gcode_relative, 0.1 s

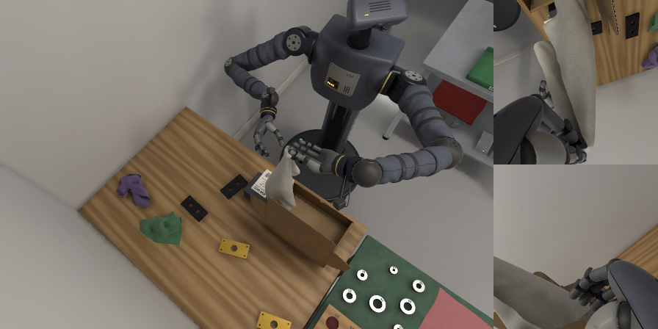R 496 -71 320, 42 90 -9, 90 -43 0, 45, tips 15 16 124, 21 77 126, 4 77 125, -13 77 122, -28 79 109. L 583 42 525, 13 -98 13, 26 16 95, 0, tips 13 -45 125, 21 -52 126, 3 -49 126, -12 -47 122, -28 -48 109. Base. Camera 1016 226 1386, -34 -29 -89, -56 82 -5

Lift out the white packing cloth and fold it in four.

T1 G91 G1 X0.0 Y0.0 Z0.0 A0.0 B0.0 C0.0 S45.9
